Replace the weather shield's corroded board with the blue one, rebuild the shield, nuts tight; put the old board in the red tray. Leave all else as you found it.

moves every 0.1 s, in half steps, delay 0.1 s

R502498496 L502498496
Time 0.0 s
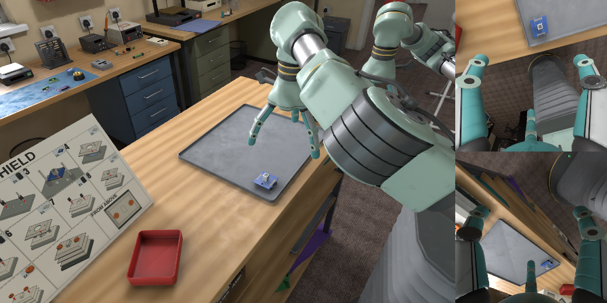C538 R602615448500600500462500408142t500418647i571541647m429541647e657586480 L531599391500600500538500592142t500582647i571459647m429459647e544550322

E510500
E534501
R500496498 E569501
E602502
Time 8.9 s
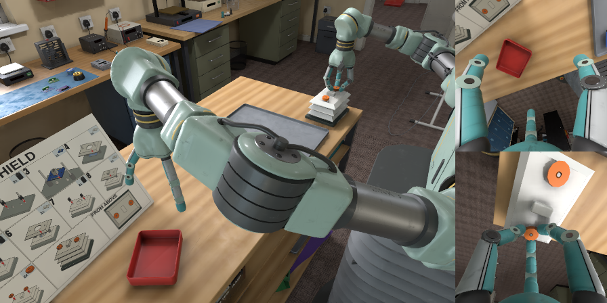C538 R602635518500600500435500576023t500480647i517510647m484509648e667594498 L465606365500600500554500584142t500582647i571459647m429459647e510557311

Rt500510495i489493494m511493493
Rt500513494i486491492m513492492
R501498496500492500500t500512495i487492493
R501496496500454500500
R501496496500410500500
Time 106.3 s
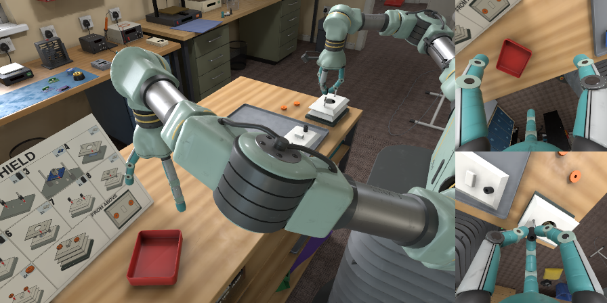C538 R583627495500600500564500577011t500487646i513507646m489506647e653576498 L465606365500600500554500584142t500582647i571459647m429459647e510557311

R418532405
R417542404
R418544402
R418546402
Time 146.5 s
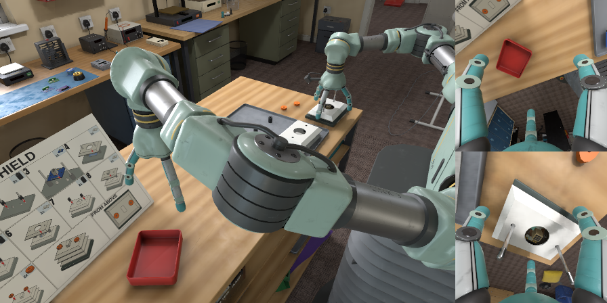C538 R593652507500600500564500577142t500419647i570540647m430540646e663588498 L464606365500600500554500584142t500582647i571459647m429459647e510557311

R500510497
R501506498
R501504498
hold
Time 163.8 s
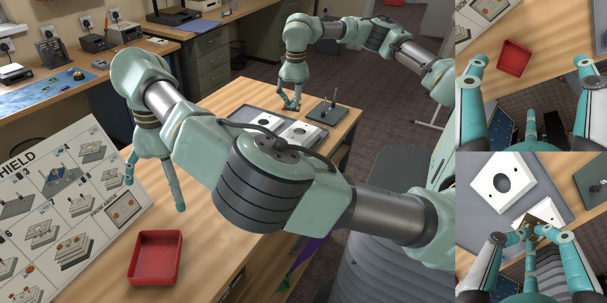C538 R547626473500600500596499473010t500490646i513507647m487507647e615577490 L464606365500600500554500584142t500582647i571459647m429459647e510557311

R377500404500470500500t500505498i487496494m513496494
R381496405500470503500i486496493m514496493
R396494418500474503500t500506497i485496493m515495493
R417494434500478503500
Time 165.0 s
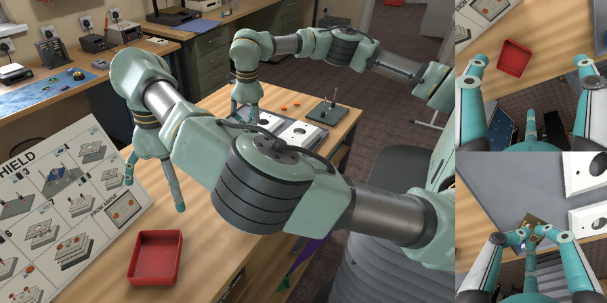C538 R511626446500600500600500504009t500491646i513507647m487507647e580574462 L464606365500600500554500584142t500582647i571459647m429459647e510556311

hold
R506498502
hold
R506498502t500505498m515496492
hold
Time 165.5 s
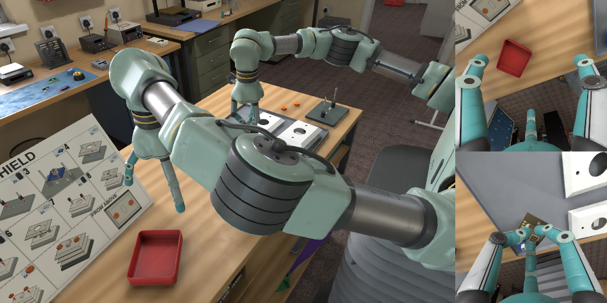C538 R511626446500600500600500504009t500491646i513507647m487507647e580574462 L464606365500600500554500584142t500582647i571459647m429459647e510556311

hold
B501503502
B503511509
B506523520
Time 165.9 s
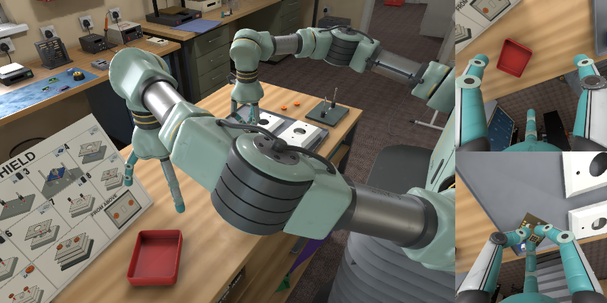C538 R510626445500600500600500505009t500491646i513507647m487507647e578574460 L464606363500600499553501585142t500582647i571459647m429459647e509557309

B509536531
B511547539
R495498487 B513555546
B514561551
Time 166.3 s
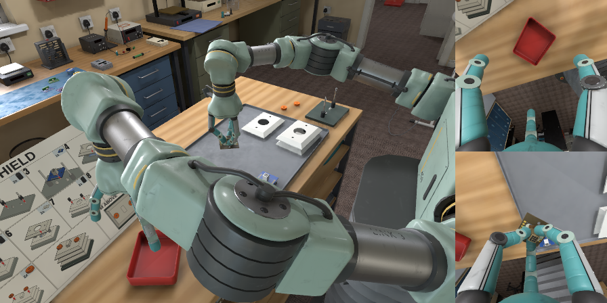C538 R488626418500600500599500515009t500491646i513507647m487507647e554574441 L450607332500600500544500590142t500582647i571459647m429459647e502557283

B514563553
B514562552
B513558549
B512552544
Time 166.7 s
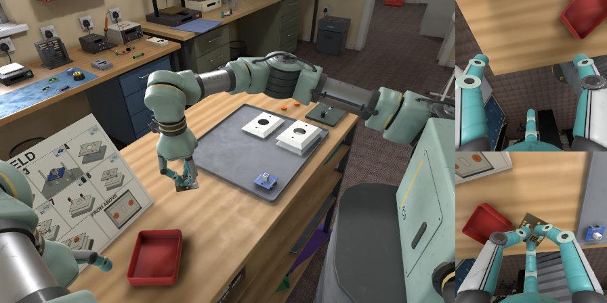C538 R465626382500600500596500528009t500491646i513507647m487507647e532574419 L439607292500600500532500595142t500582647i571459647m429459647e497556255

B511544537
Rt500504498m516496492 B509533528
B505520517
hold
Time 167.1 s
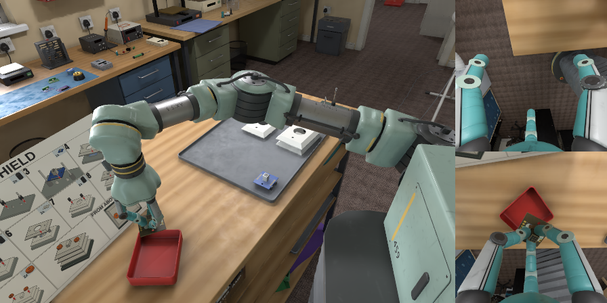C538 R451626352501600501593499538009t500491646i513507647m488507647e511574392 L434607260500600500522499598142t500582647i571459647m429459647e495556225

hold
hold
hold
hold
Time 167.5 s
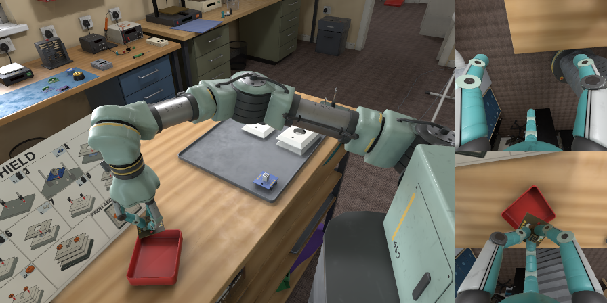C538 R452626354500600500593500538009t500491646i513507647m488507647e510574392 L435606262500600499522501598142t500582647i571459647m429459647e495556225

hold
Ri484496492
hold
hold
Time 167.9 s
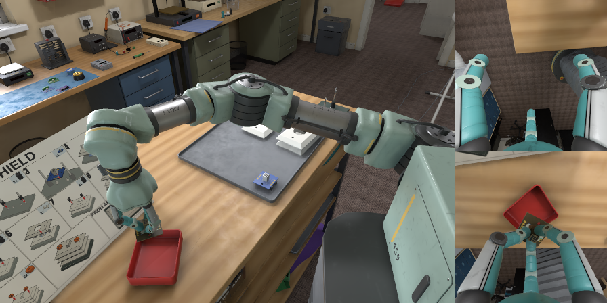C538 R451626352500600500593500538009t500491646i513507647m488507647e510574391 L434607260500600500522500598142t500582647i571459647m429459647e495557225

hold
hold
hold
R503512501500526500500
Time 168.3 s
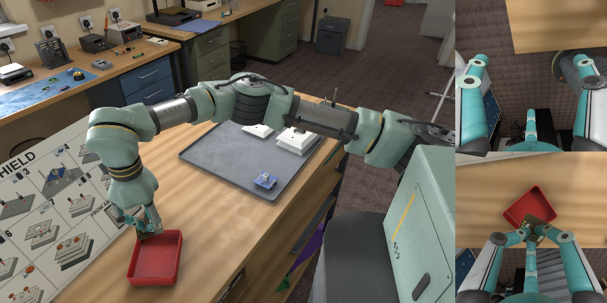C538 R451626353500600500593500538009t500491646i513507647m488507647e510574391 L434606261500600500522500598142t500582647i571459647m429459647e495556225

R502528503500554500500
R501540506500576500500
R502542508500580500500
R501542506500582500500
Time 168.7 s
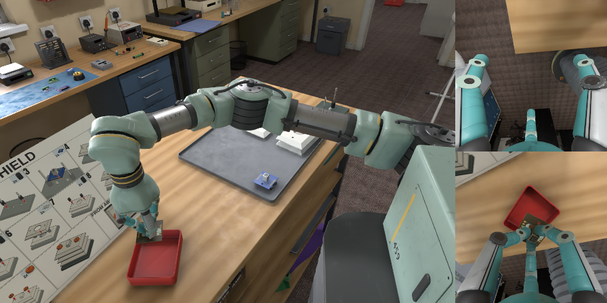C538 R451631353500600500600500507009t500491646i513507647m488507647e510577392 L434606260500600500522500598142t500582647i571459647m429459647e495557225

R502542503500580500500
R501538502501574502500
R504534503501564502500
R504524503498550501500
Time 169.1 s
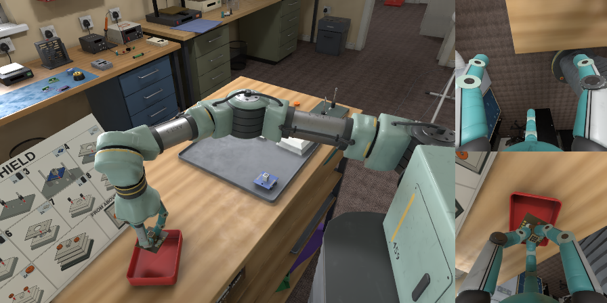C538 R450639354500600500592500460009t500491646i513507647m488507647e509584393 L434606260500600500522500598142t500582647i571459647m429459647e495557225

R504518503498538501500
R502512503500526500500
R503508501500518500500
R503504501500512500500
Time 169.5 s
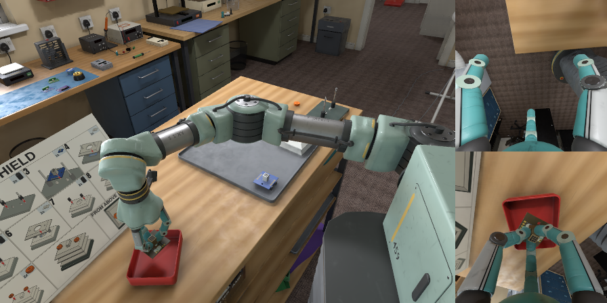C538 R450642354500600500580500440009t500491646i513507647m488507647e509588394 L434606261500600500522500598142t500582647i571459647m429459647e495556225

R503500501500508500500
R502500503500506500500
hold
R504498503
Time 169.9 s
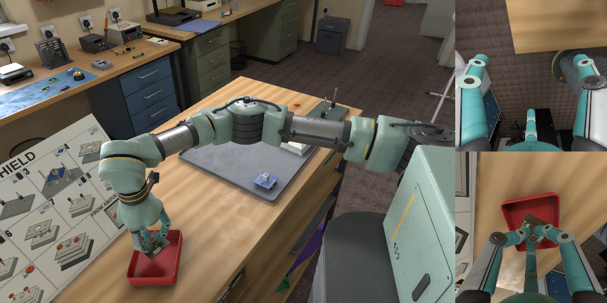C538 R450643354500600500577500436009t500491646i513507647m488507647e509589394 L434606260500600500522500598142t500582647i571459647m429459647e495556225

hold
hold
R503516498
R503536498
R504554495
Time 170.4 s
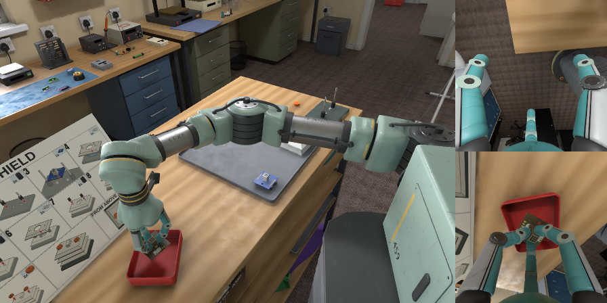C538 R450645354500600500577500436009t500491646i513507647m488507647e509589394 L434606260500600500522500598142t500582647i571459647m429459647e495556225

R505556497e499550494
R505546497
R504532500t500503498
R503514501
